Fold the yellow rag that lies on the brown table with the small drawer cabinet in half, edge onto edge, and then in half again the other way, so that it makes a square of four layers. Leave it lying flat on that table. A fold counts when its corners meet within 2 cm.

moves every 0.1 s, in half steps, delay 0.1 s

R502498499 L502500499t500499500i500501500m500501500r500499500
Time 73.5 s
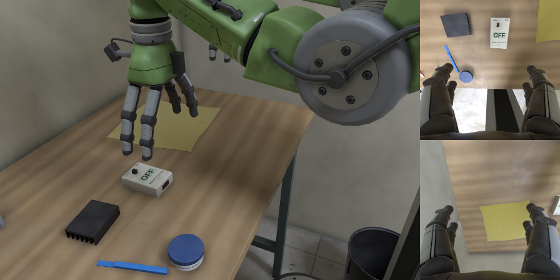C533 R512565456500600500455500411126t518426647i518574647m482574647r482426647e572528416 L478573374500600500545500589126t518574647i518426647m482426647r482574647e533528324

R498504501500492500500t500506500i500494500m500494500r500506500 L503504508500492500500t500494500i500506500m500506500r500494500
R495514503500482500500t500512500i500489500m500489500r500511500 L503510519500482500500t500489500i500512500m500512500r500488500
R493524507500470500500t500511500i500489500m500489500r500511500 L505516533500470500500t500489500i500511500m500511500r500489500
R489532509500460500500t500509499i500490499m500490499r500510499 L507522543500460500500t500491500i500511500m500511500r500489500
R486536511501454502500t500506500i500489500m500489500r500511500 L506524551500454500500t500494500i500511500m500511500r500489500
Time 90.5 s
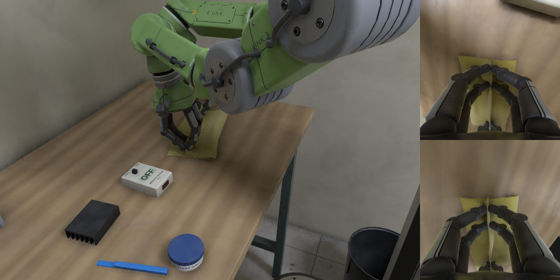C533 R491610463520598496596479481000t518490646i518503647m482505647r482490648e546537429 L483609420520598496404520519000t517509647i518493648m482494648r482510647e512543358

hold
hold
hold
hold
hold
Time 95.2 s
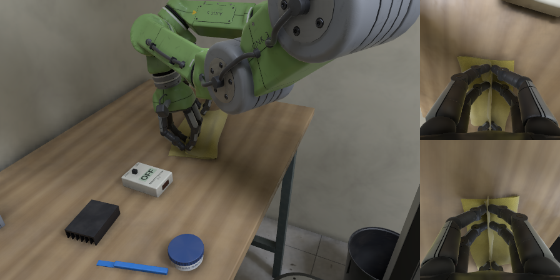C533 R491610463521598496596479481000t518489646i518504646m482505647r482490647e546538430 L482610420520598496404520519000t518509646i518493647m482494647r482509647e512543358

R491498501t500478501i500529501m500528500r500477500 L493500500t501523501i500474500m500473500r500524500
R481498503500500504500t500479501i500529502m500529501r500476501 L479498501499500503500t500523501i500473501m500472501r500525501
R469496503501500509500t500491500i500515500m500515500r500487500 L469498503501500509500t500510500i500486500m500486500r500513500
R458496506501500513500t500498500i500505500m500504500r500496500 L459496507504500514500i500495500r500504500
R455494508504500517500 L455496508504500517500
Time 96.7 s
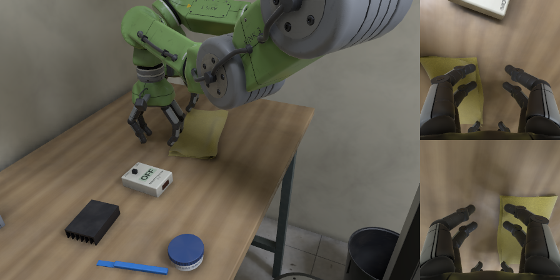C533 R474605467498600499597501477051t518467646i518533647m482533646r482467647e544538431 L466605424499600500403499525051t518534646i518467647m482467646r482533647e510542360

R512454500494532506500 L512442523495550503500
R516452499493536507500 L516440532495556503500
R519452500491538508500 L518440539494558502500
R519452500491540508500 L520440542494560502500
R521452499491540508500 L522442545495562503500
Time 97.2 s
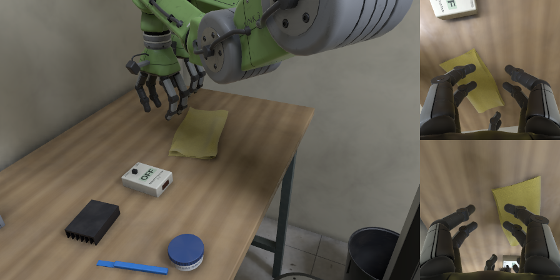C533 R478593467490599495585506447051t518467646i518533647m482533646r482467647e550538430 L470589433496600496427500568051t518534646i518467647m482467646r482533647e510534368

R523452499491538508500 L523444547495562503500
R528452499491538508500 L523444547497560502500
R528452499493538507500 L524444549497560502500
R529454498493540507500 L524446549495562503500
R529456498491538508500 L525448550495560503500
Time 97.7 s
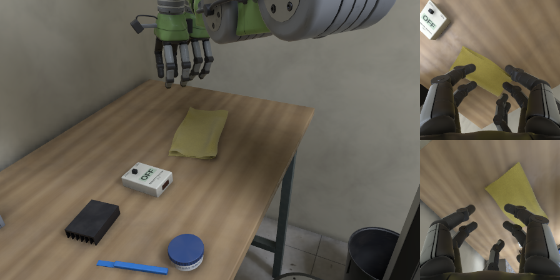C533 R485581467480598493560507420051t518467646i518533647m482533646r482467647e558539427 L476575446491599495474502597051t518534646i518467647m482467646r482533647e511523378

R527458497491536508500 L523452547497556502500
R525464498493532507500 L521458544498552504500
R522472498496526505500 L518470536499544503500
R519480497495522503500 L516480528498532501500
R511490495 L510488515498518501500
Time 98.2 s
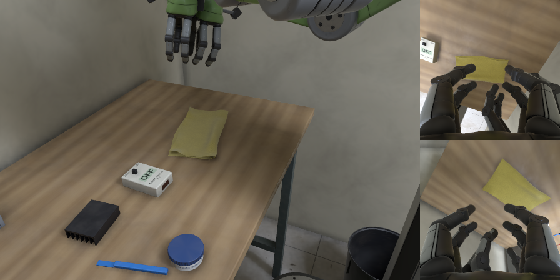C533 R491572467472596493536504407051t518467646i518533647m482533646r482467647e564540425 L480566457487599497517505598051t518534646i518467647m482467646r482533647e513514386

hold
R498500494503500498500
hold
hold
hold
hold
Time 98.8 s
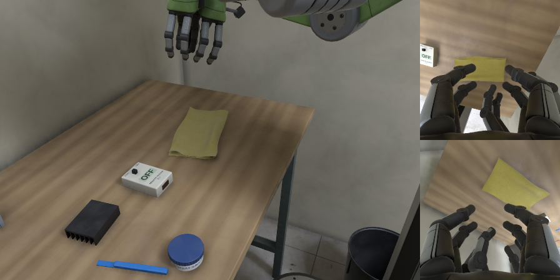C533 R491572467471595493533503406051t518467646i518533647m482533646r482467647e564540424 L481566458487599498520505598051t518534646i518467647m482467646r482533647e513513386

R500500496
R501500494503502498500
R505498497503510501500
R509496499501522502500
R514494500498532504500
R522490500495540508500
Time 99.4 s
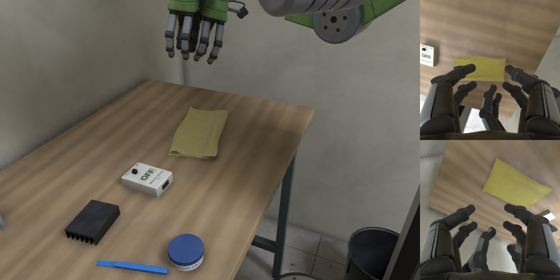C533 R493571468468595496519502402051t518467646i518533647m482533646r482467647e566541423 L481566458487599497520505598051t518534646i518467647m482467646r482533647e513513387

R527486497492544510500
R528484496492544510500
R527486494492538510500
R522488493493530507500
R513490494496518505500
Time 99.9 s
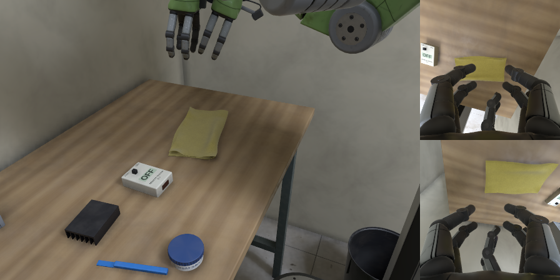C533 R499568467460591502484496401051t518467646i518533647m482533646r482467647e573544417 L481566458487599497520506598051t518534646i518467647m482467646r482533647e513513387

R505494497498508501500
hold
hold
hold
hold
R502504496 L502504496
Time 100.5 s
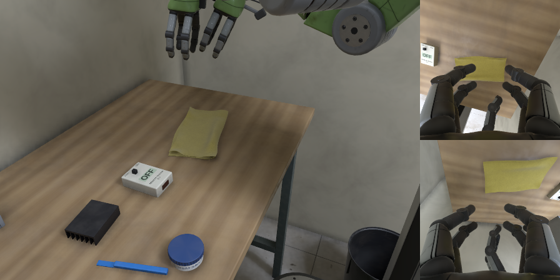C533 R500567467459591503480495402051t518467646i518533647m482533646r482467647e574544416 L481566458487599497520506598051t518534646i518467647m482467646r482533647e513513387

R501516497e500518500 L501514497e498516501
R501530497e498532501 L501530497e498532501
R501542497e498542501 L501542497e498542501
R501550497e502546499 L501550497e500546500
R501550497e502548499 L501550497e500548500
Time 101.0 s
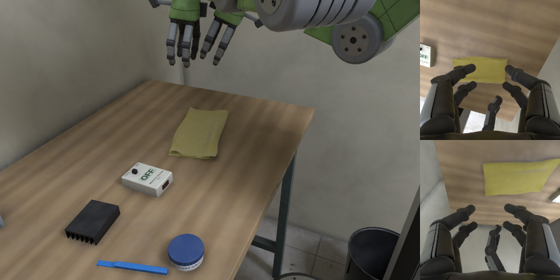C533 R500575467459591503480495402051t518467646i518533647m482533646r482467647e574552416 L481573458487599497519506598051t518534646i518467647m482467646r482533647e513521387

R501548497e500548500 L501548497e498548501
R501546497e500548500 L502544499e498546501
R501544497e498548501 L501544497e498546501
R501544497e498546501 L501544497e500546500
R502544499e498546501 L501544497e500546500
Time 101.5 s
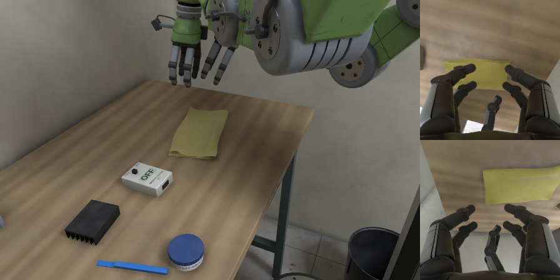C533 R500588467459591503480495402051t518467646i518533647m482533646r482467647e574565416 L481586458487599497520506598051t518534646i518467647m482467646r482533647e513534387

R501544497e498546501 L502544499e500544500
R501542497e498546501 L502542499e498544501
R501542497e498546501 L501542497e500544500
R502538499e498544501 L502538496e500542500
R502526499e496538505 L501526497e498536501
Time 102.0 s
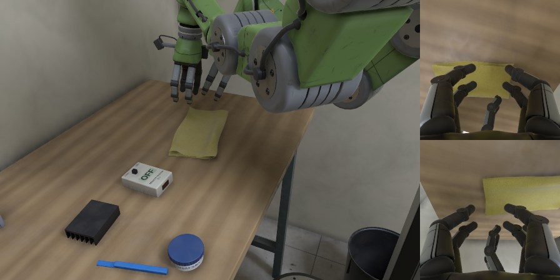C533 R500600467459591503481495402051t518467646i518533647m482533646r482467647e574577416 L481598458487599497520506598051t518534646i518467647m482467646r482533647e513545387

R501512497 L501512497
R501502497
hold
hold
hold
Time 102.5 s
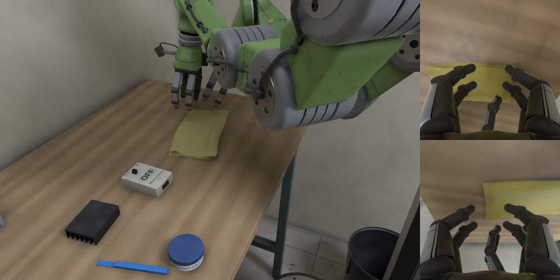C533 R500602467459591503481495402051t518467646i518533647m482533646r482467647e574579416 L481601458487599497520506598051t518534646i518467647m482467646r482533647e513548387

R495506496 L503502527
R490516492 L506510553
R493530493 L507532555
R498542497 L506554542
R501538497 L504554521
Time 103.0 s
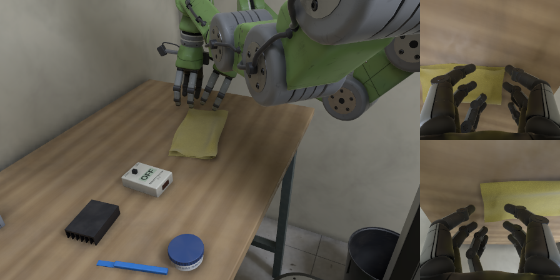C533 R498607467460591503481495402051t518467646i518533647m482533646r482467647e575581415 L482606467487599496519507598051t518534646i518467647m482467646r482533647e512541397

R502526496 L503540508504500500500
R502512496 L502524499
hold
R501508497
hold
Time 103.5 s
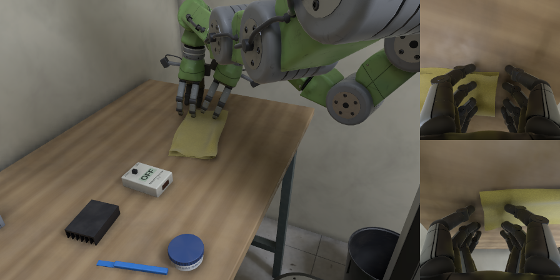C533 R498611466459591504481496402051t518466646i518533647m482533646r482467647e576582415 L482612470487599498519505598051t518534646i518467647m482467646r482532646e512541398

Lr500502501
Rt501503501i500496500m500496500r500504500 Lt500497500i500504500m500504500r500498501
Rt501504501i500495500m500495500r500505500 Lt500496500i500505500r500496501
Ri500495500m500495500r500505500 Lt500496500i500505500m500505500
Rt500505500i500494500m500495500r500505500 Lt500496500i500505500m500505500r500496500
Rt500505500i500494500m500495500r500505500 Lt500496500i500505500m500505500r500495500
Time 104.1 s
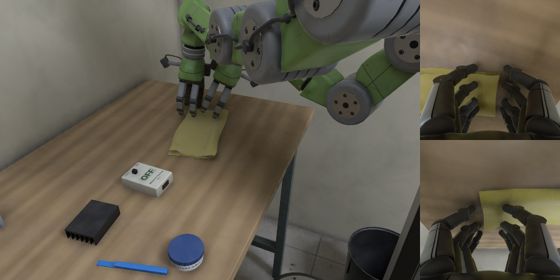C533 R498611467459591505481496402044t518469647i518529647m482528646r482472647e576582415 L482612470488599498519504598042t518530646i518471647m482471646r482530646e512542397

Rt500505500i500494500m500495500r500505500 Lt500496500i500505500m500505500
Rt501505500i500494500m500495500r500505500 Lt500496500i500505500m500505500
Rt501506500i500494500m500495500r500505500 Lt500496500i500505500m500505500r500496500
Ri500494500m500495500r500505500 Lt500496500i500505500m500505500r500496500
Ri500494500m500495500r500505500 Lt500496500i500505500m500505500
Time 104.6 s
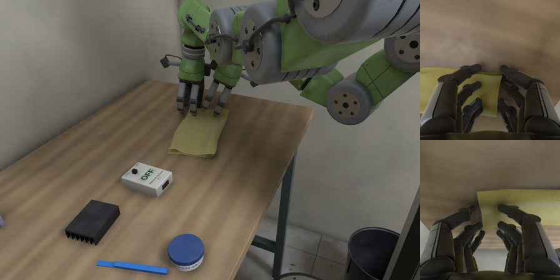C533 R498611467460591505481497402033t518470647i518520647m482521646r482479647e576582415 L482612470488599498519504598028t518523646i518479647m482477646r482528646e512542397

Rt500506500i500494500m500495500r500505500 Lt500496500i500505500m500505500r500496500
Ri500494500m500495500r500505500 Lt500496500i500505500m500505500
Rt500507499i500494499m500495500r500506500 Lt500496500i500505500m500505500r500496500
Rt501507499i500494499m500495500r500506500 Lt500496500i500505500m500505500
Ri500494500m500495500r500506500 Lt500496501i500505500m500505500r500496501
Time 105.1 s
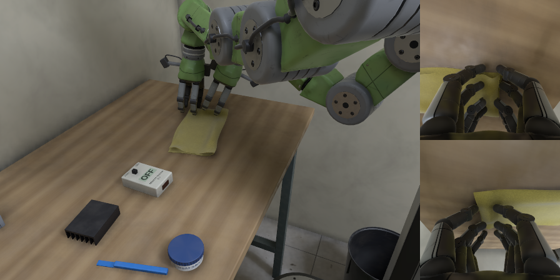C533 R498611467459591505481496402021t518474647i518511647m482513647r482487647e576582415 L482612470487599498519504598014t518516646i518486647m482483647r482525646e512542397

Rt501506500i500495500m500495500r500506500 Lt500496501i500505500m500505500r500496501
Ri500495500m500495500r500506500 Lt500495500i500505500m500505500r500496500
Rt500506500i500494500m500495500r500506500 Lt500494500i500505500m500505500r500495500
Rt500507500i500494500m500495500r500506500 Lt500494500i500506500m500506500r500495500
Ri500494499m500494499r500506499 Lt500495500i500506500m500506500r500495500
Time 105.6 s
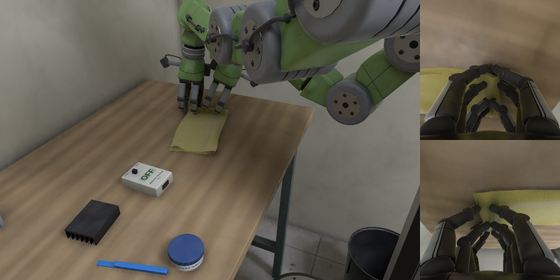C533 R498611467459591504481496402012t518477648i518506648m482508647r482494648e575582415 L482612470487599498519504598000t518509647i518494647m482488647r482521646e512541398

Rt501508499i500497499m500493499 Lt500494499i500506499m500506499r500495500
Rt501511496i500487494m500488494r500513493 Lt500493499m500501499r500495500
Rt501519492i500475486m500475486r500526485 Lt500493499r500496500
Rt501527487i500465476m500465476r500537475 Li500506498r500496500
Rm500465476r500537475 Lr500496500
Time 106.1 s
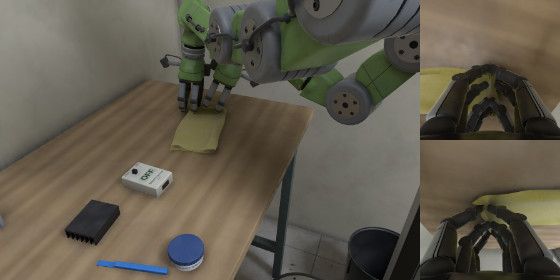C533 R498611467459591504481496402000t518483646i518499645m482506647r482496648e575582415 L482612470487599498519505598000t518506649i518494649m482490646r482515646e512541398

Lm500500501r500496500
Ri500471479 Lm500500501r500495500
Lr500495500
Lr500495500
Lr500494500
Lr500494500
Lm500501500r500493499
Lm500501499r500492499
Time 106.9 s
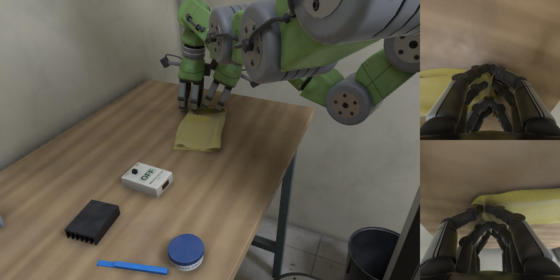C533 R498611467459591504480495402000t518483646i518498645m482506647r482496647e576582415 L482612470488599498519504598000t518505649i518493649m482488647r482509648e512541398

Li500506497m500503499r500496498
Lt500488494i500516492m500513495r500487494
Lt500480489i500527484m500524488r500476486
Lt500473483i500537475m500534480r500466478
Lt500473483i500538474m500534480r500466478
Lm500533480
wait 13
R502506496 L500504496
R502502496 L500498496
R501494494 L500490496
